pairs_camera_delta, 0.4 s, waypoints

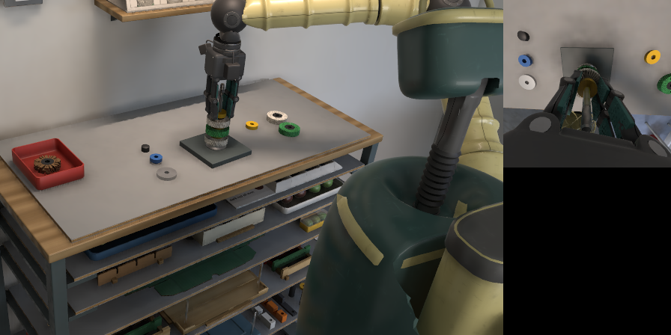R -76 -144 1428, -13 85 52, 88 -14 45, 29. Camera 756, 12 -85 -52

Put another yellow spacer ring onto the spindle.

position x=+0 y=+4 z=+3 grip=-4
